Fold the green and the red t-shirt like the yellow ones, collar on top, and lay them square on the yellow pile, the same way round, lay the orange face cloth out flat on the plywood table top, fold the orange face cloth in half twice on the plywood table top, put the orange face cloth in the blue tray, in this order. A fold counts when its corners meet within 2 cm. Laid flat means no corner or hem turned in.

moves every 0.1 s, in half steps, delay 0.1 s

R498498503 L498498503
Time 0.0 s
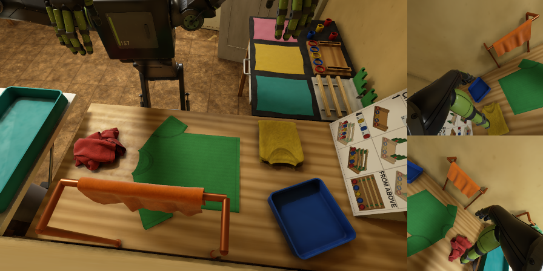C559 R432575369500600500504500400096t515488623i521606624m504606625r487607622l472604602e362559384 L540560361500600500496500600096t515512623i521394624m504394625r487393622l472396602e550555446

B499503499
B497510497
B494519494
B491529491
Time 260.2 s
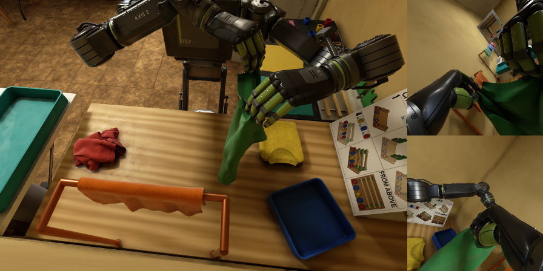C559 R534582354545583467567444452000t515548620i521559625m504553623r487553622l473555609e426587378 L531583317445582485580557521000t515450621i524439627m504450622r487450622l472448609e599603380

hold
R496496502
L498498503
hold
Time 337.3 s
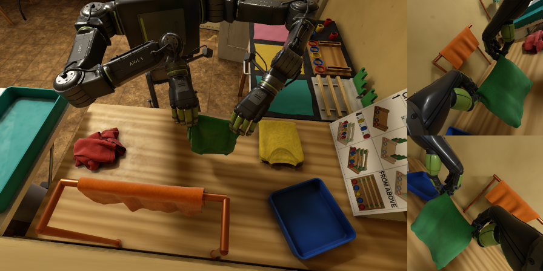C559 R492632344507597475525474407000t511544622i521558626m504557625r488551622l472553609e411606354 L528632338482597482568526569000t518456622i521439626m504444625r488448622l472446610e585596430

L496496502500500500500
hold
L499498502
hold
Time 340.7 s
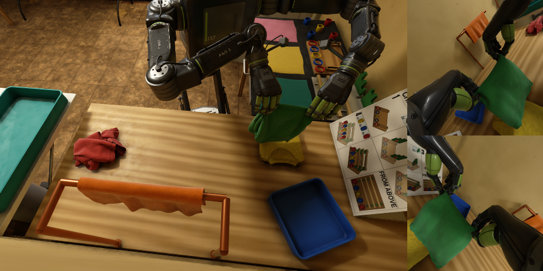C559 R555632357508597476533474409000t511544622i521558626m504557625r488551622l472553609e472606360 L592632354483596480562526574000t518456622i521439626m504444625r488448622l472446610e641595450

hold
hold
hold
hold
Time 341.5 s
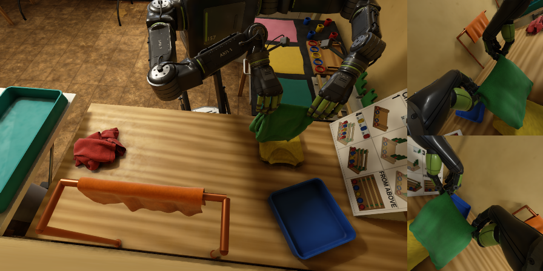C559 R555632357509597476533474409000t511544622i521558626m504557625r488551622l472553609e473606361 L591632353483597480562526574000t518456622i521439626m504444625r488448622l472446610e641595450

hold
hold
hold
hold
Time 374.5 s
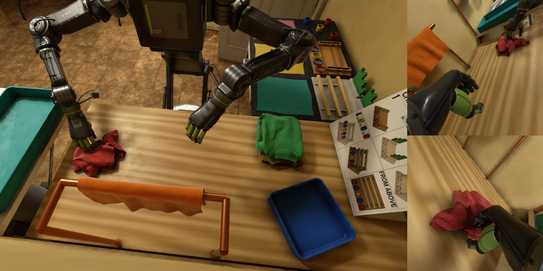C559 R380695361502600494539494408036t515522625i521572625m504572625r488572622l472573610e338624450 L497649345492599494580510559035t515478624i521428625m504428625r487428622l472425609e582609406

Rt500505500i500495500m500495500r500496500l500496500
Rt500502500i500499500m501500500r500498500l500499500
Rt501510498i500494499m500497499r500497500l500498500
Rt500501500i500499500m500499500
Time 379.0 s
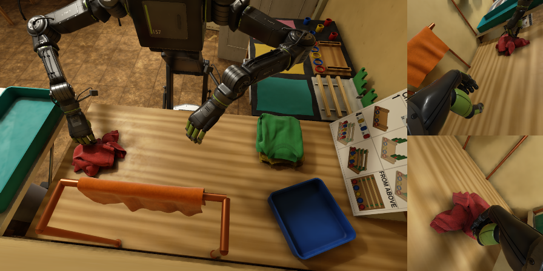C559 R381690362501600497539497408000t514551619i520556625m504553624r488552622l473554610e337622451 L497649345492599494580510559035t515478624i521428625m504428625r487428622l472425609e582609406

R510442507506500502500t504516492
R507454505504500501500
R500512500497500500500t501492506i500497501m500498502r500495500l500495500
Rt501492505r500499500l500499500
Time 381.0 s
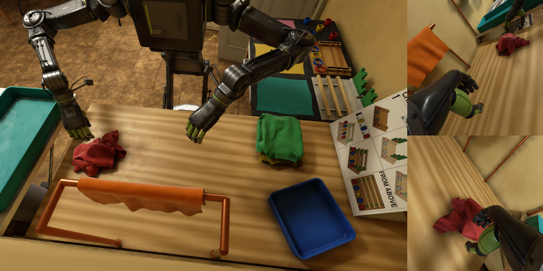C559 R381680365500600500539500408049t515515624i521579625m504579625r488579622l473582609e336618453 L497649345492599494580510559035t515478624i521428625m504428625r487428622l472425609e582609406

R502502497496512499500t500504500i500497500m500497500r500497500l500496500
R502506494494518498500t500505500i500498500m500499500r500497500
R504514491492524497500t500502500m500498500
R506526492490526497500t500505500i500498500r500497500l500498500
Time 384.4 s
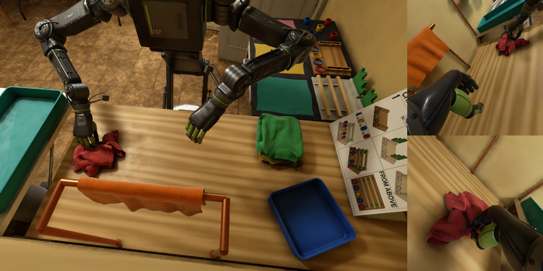C559 R383696361502599485512485402002t517544620i520560624m504562624r488562622l472563609e339629453 L497649345492599494580510559035t515478624i521428625m504428625r487428622l472425609e582609406

R499506504t499493503r500497500l500497500
Rt499494502i501500501
R499508504r500498500l500498500
Rm500500501r500498500
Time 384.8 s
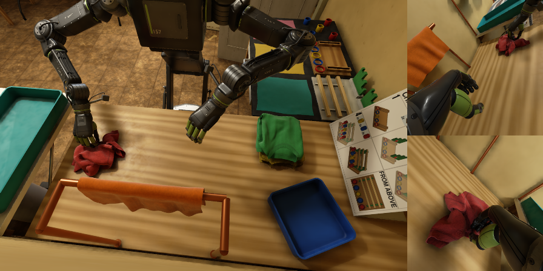C559 R383696361502599485512485402010t515535623i521560625m504560624r488557622l472559609e339629453 L498649345492599494580510559035t515478624i521428625m504428625r487428622l472425609e582609406

Rt500498501i500501501r499500500l501500500
Rt500498501m500501501r500503500l500503500
Rt500497501i500502501r500505500l500505500
Rt500501500i500499500m500499500r500502500l500502500
Rt500504499m500499500r500496500l500496500
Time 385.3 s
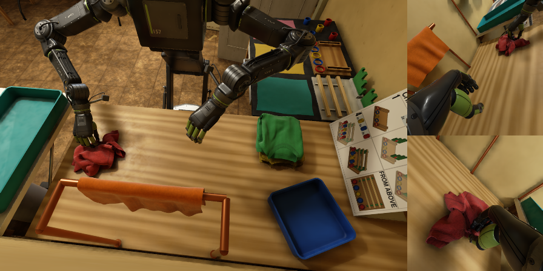C559 R383696361502599485512485402012t515533624i521560625m504560625r488560622l472563609e339629453 L498649345492599494580510559035t515478624i521428625m504428625r487428622l472425609e582609406

Rt501509498i500496499m500498500
Rt502517494i500492497m500496498
Rt503523490i499488495m500494497
Rt503523489i499486495m500493497r500499500l500499500
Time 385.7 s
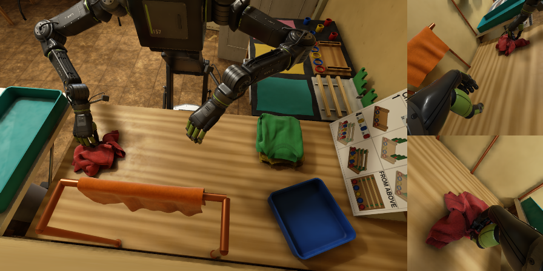C559 R383696360502599485512485402001t515542622i521558624m504558624r488555621l472558609e339629453 L498649345492599494580510559035t515478624i521428625m504428625r487428622l472425609e582609406

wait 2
Rt504522490i500485495r500499500l500499500
Rt504523489i500485494m501493498
Rr500498500l501498500
Ri498484494m501492498
Rt503524489i498484494m500492497
Rr500499500l500499500
Rt504524488r500499500
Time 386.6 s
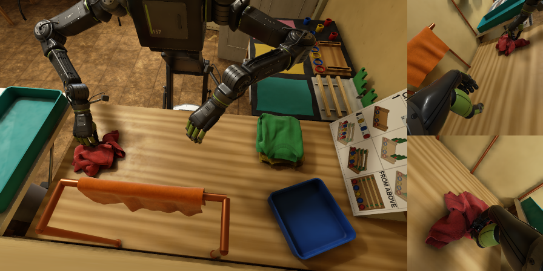C559 R383696361502599485512485402000t515542623i520558625m504557625r488553622l473555609e339629453 L498649345492599494580510559035t515478624i521428625m504428625r487428622l472425609e582609406

R501506506t504525487i499483493m500491496l500499500
R501498508r500499500l500499500
R501486508504500501500
R503472507507498500500t504525488
R503462507507498500500
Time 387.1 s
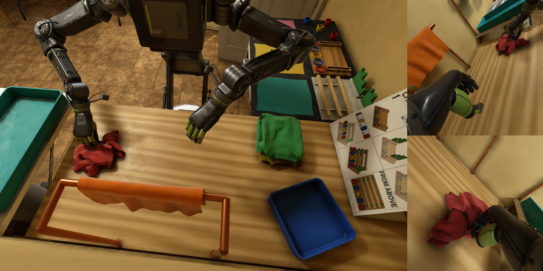C559 R383694361502599487512487402000t514543622i519558625m503556625r488552622l473554609e338627453 L497649345492599494580510559035t515478624i521428625m504428625r487428622l472425609e582609406

R503458507506498502500
R504458505506496502500i501482493
R504458505r500499500l500499500
R504462505504498501500
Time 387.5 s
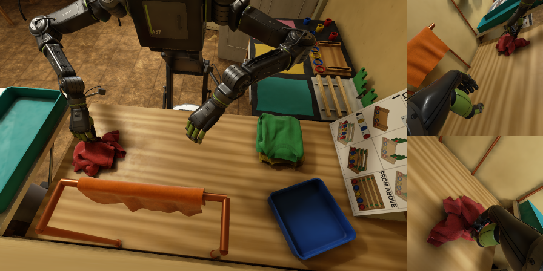C559 R383686362501600491514491401000t514543623i519558625m503556625r488551622l473553609e337623453 L497649345492599494580510559035t515478624i521428625m504428625r487428622l472425609e582609406

R504470505504498501500
R504480505
R502490504
hold
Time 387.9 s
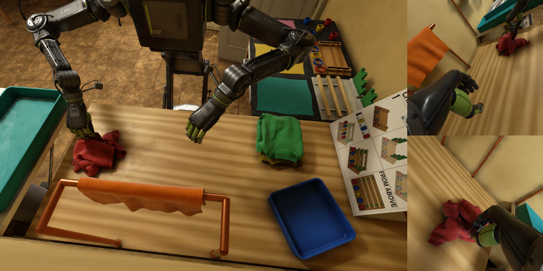C559 R384681363501600494515493401000t515543623i520558626m503556625r488551622l472553609e337621453 L497649345492599494580510559035t515478624i521428625m504428625r487428622l472425609e582609406

hold
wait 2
R504482501 L505496503
R509466501500498500500 L509494501499502502500
R515450503500496500500 L514492500
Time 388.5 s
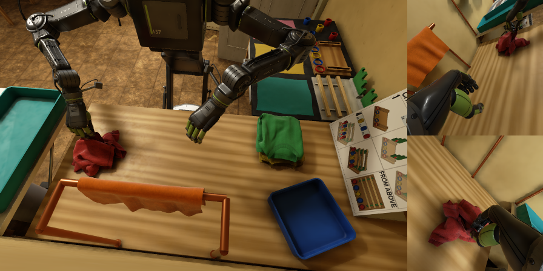C559 R385678363501600493515493401000t515543623i520558626m503556625r488551622l472553609e337620453 L498649345492599494580510559035t515478624i521428625m504428625r487428622l472425609e583609407

R522438504498494499500 L519492501499502502500
R525432503496494499500 L519490501498502503500
R526434501496494499500 L519488501498502503500
R527434500496494499500 L518490503498504503500
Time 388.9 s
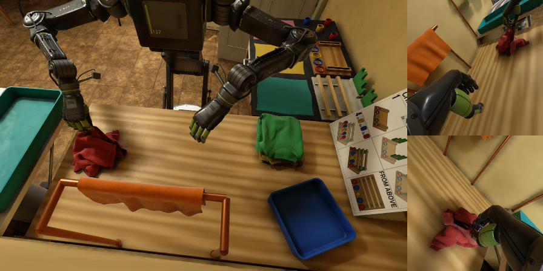C559 R389665363502600491519491402000t515543623i520558626m503556625r488551622l472553609e336618452 L501647344489599493581513558035t515478624i521428625m504428625r487428622l472425609e585609410

R528432498496492499500 L513490502498504503500
R528434498496492499500 L513490502498504503500
R530436497494494498500e502484480 L512488504498504503500
R533440494492494497500 L511488505498504503500
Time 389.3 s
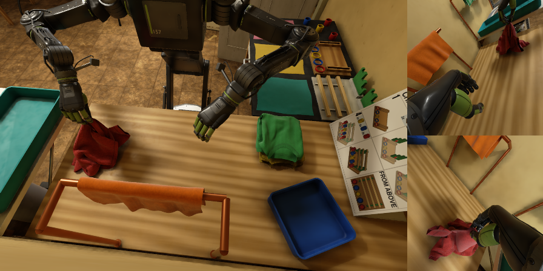C559 R395651362503599488524488404000t515543623i520558626m503556625r488551622l472553609e337615448 L505645344487599491582516555035t515478624i521428625m504428625r487428622l472425609e587609412

R535440493492492497500 L510488507498506503500
R535440493492492497500 L511488508498506503500
R533440492492494497500 L511490508498504503500
R533440492491494496500 L510490507498504503500
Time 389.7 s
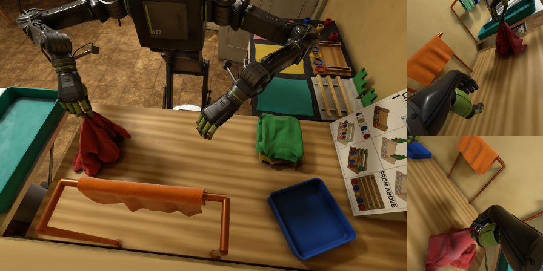C559 R403639360506598482529482406000t515543623i520558626m503556625r488551622l472553609e339613442 L507643345484598490584519551035t515478624i521428625m504428625r487428622l472425609e588609415

R530440492490494497500 L508490506499506502500
R527440493490494497500 L507488507499504502500
R525438493491494496500 L505488506498504503500
R523438495491496496500 L505488506498504503500
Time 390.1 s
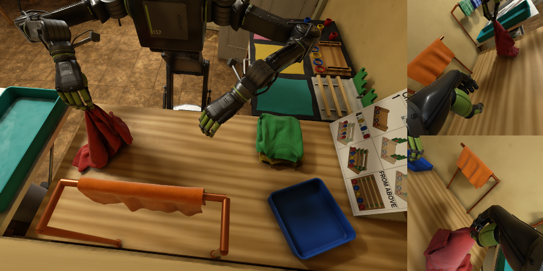C559 R409626357509597476533474409000t515543623i520558626m503556625r488551622l472553609e341611436 L508641346482598490585521549035t515478624i521428625m504428625r487428622l472425609e589608416

R525436496489496495500 L505488506498502503500
R525434496488496496500 L505490506498502503500
R523434495488496496500 L505490506
R523434495491496496500 L504490505500502503500
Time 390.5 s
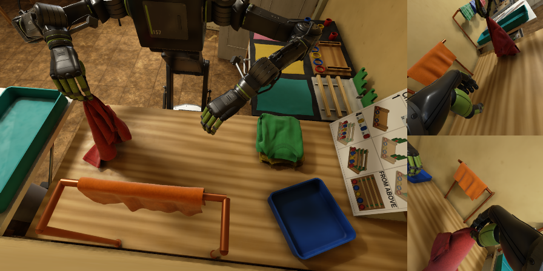C559 R415612356512594468535466413000t515543623i520558626m503556625r488551622l472553609e344608430 L510639347479597488585524546035t515478624i521428625m504428625r487428622l472425609e590608418

R523434495491496496500 L503490507499504504500
R522434496489496495500e514476478 L503492507498504503500
R521434495489496495500e514474480 L504490508498502503500
R520432497489496495500t504525487 L505490506498502503500
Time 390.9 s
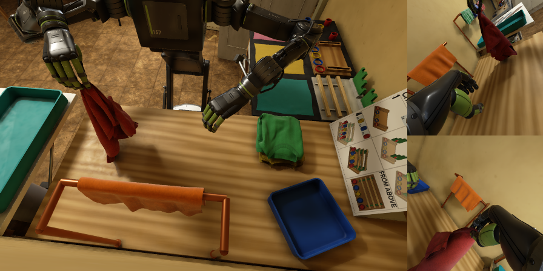C559 R420598354517591462536458416000t515543623i520558626m503556625r488551622l472553609e347603425 L510638348477597488586526544035t515478624i521428625m504428625r487428622l472425609e591608420

R517432497489494495500 L505490506
R513434499489494495500 L505490506499502502500
R513432499489496495500 L503488507498502503500
R514432500491496496500 L504488508499502504500
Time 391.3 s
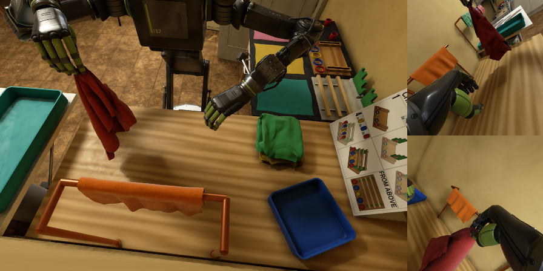C559 R424583352522587456538451422000t515543623i520558626m503556625r488551622l472553609e350598421 L512636349475596487586528543035t515478624i521428625m504428625r487428622l472425609e592607421

R514432500491496496500 L505488506499502504500
R513432502491496496500 L507488505498502503500
R513432502491494496500 L505488506498502503500
R513430502491494496500 L504488508498502503500
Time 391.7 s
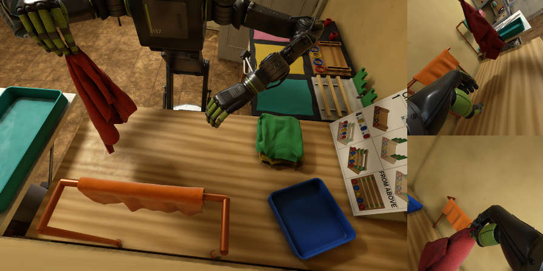C559 R428568352526583451539445426000t515543623i520558626m503556625r488551622l472553609e354592417 L513633350472595486586531541035t515478624i521428625m504428625r487428622l472425609e593607423

R510432503491496496500 L504488508498502503500
R507444500493496495500e515474493 L504490508
R504460501495498497500 L503492507
R500478503 L499494504499500502500
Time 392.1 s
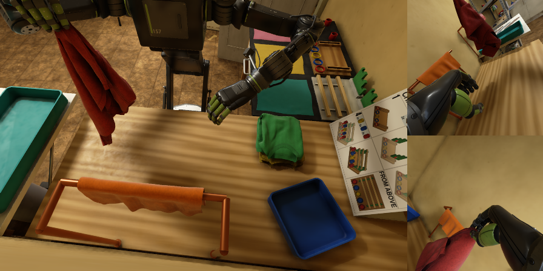C559 R430556351530580448539440431000t516543623i520558626m503556625r488551622l472553609e358586415 L514632351470594486585534540035t515478624i521428625m504428625r487428622l472425609e594607425

R499490504498500499500
L499498502
R497500500
hold
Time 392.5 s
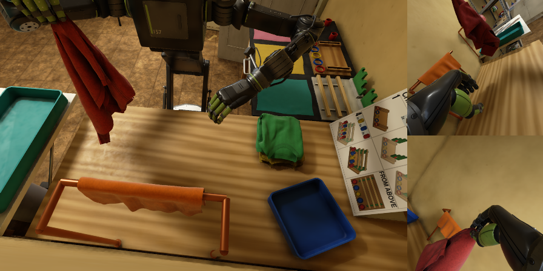C559 R430554351530579447539439431000t516543623i520558626m503556625r488551622l472553609e358586414 L514631351469594485585534540035t515478624i521428625m504428625r487428622l472425609e594607425

R498498503
hold
hold
hold
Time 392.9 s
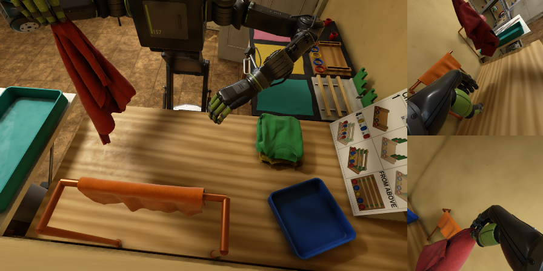C559 R430554351530579447539439431000t516543623i520558626m503556625r488551622l472553609e358586415 L514631351469594485585534540035t515478624i521428625m504428625r487428622l472425609e594607425

hold
hold
hold
hold
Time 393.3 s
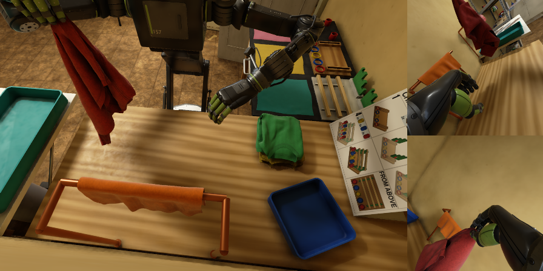C559 R430554351530579447539439431000t516543622i520558626m503556625r488551622l472553609e358586415 L514631351469594485585534540035t515478624i521428625m504428625r487428622l472425609e594607425

hold
hold
hold
hold
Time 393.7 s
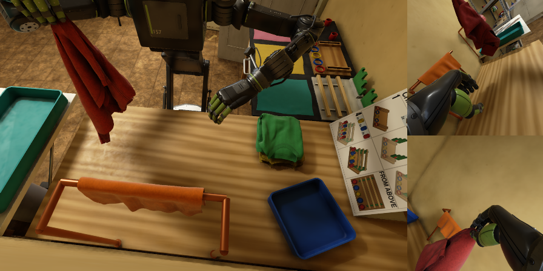C559 R430554351530579447539439431000t516543622i520558626m503556625r488551622l472553609e358586415 L514631351469594485585534540035t515478624i521428625m504428625r487428622l472425609e594607425

hold
hold
R499514502502500501500 L508498503501500498500
R498532499 L519498504
R497550498503500502500 L532498503502498497500
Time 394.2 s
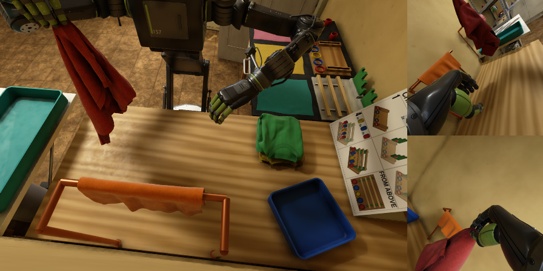C559 R430557351530580448539440431000t516543622i520558626m503556625r488551622l472553609e357588415 L516631351469594486585534540035t515478624i521428625m504428625r487428622l472425609e594607426

R496564499507500505500 L541498505502496497500
R497570498509498504500 L544496507502496497500
R498570496508498503500 L546496508501496496500
R498570496507500505500 L544500507502496494500
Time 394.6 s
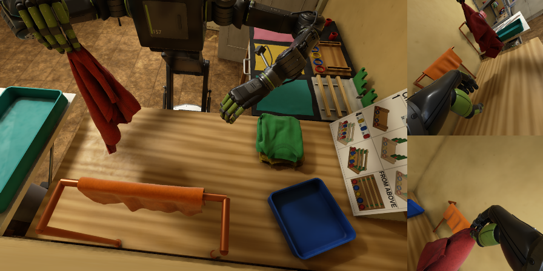C559 R430573349528583452541445428000t516543623i520558626m503556625r488551622l472553609e354596416 L526631352472595486585531543035t515478624i521428625m504428625r487428622l472425609e596606431

R500570497508500506500 L544502507503494495500
R500570497509500504500e487526511 L544502507503494495500
R501572498509500504500 L544500507503496495500
R501570498508500506500 L541500507503496495500
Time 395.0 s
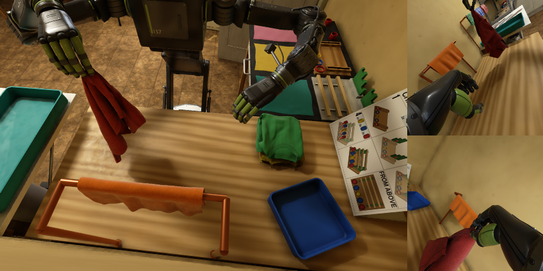C559 R430589349525587458543451424000t516543623i520558626m503556625r488551622l472553609e352602418 L536632353476596488584527547035t515478624i521428625m504428625r487428622l472425609e598604436

R505570496508498506500 L541500507501494496500
R515564496508498506500 L539500508501494496500
R530562497511500505500 L537502510503494495500
R540554496509500504500 L536504508503494495500
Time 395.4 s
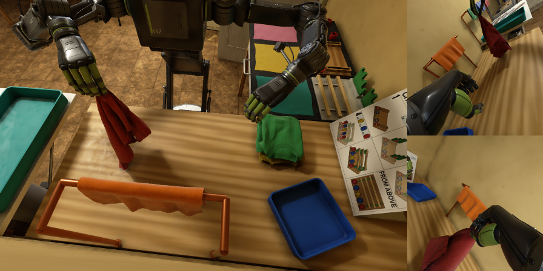C559 R434604347521591464546458421000t516543623i520558626m503556625r488551622l472553609e354607416 L545633354480597489583523551035t515478624i521428625m504428625r487428622l472425609e599603440

R546550498508500506500 L534504507502494497500
R550546499508498506500 L530506507502494497500
R551544497507498505500 L527508507501494496500
R551546497507500505500 L524508507501494496500
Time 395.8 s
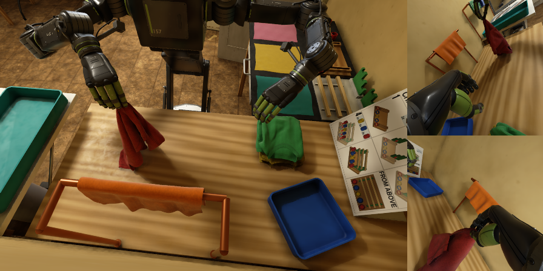C559 R445615346518594470548465419000t516543623i520558626m503556625r488551622l472553609e361610410 L553635355483598489581520555035t515478624i521428625m504428625r487428622l472425609e599602443

R553546498507500505500 L523506506502494497500
R554544497508500503500e541506470 L525506506502494497500
R551544494509498504500e539506474 L524506507502496497500
R546546494508498506500 L524504507502496497500
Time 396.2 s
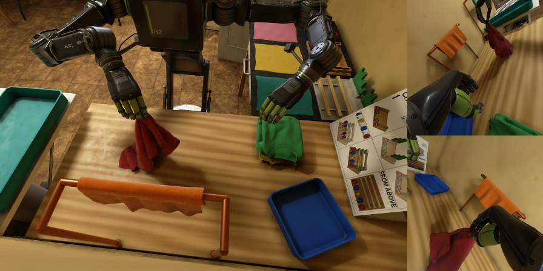C559 R457626345515596476549472418000t516543623i520558626m503556624r488551622l472553609e370612403 L559637356486598490579517558035t515478624i521428625m504428625r487428622l472425609e600602446

R543550494507500505500 L524504507502494497500
R543554494507500505500 L523506509502494497500
R543550494507498505500 L521504508502494497500
R545550493507498505500 L521506505502494497500
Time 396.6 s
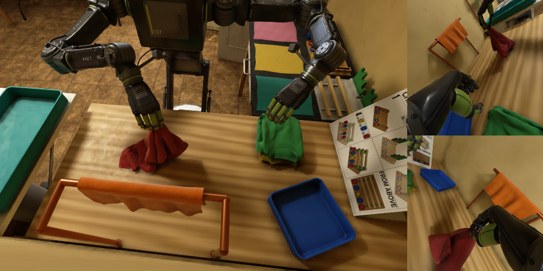C559 R467638343511598482551479417000t516543623i520558626m503556624r488551622l472553609e379617399 L564638357488599491577515562035t515478624i521428625m504428625r487428622l472425609e600601448

R546550491505498503500 L519506504502494497500
R549552493506498502500 L519506504502494497500
R548552495508498503500 L517506504502496497500
R547550497507498505500 L514506505502496497500
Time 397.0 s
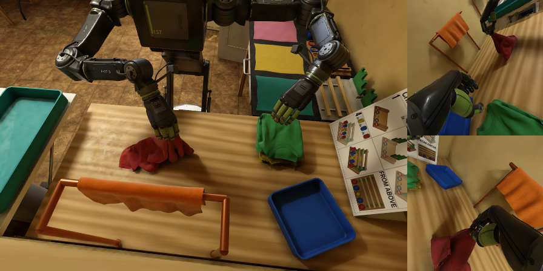C559 R477650341508599488553485416000t516543623i520558626m503555624r488551622l472553609e390621396 L569641357491599493575512565035t515478624i521428625m504428625r487428622l472425609e600601449

R547550497505498503500 L514504505501496498500
R548550498505498503500 L513504502501496498500
R548550498505498503500e552512496 L512504501
R547550499505498503500 L510502500501498498500
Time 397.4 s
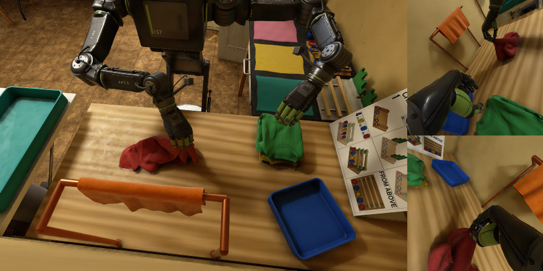C559 R488661340505600493555491417000t516543623i520558626m503555624r488551622l472553609e401625394 L572642358492599494573510567035t515478624i521428625m504428625r487428622l472425609e600601449

R548548498503500502500 L510502500501496498500
R550548499503500502500e558500497 L509502501
R550548499503498502500e561492497 L509502504
R550544496503498502500e565500502 L508502503500498497500
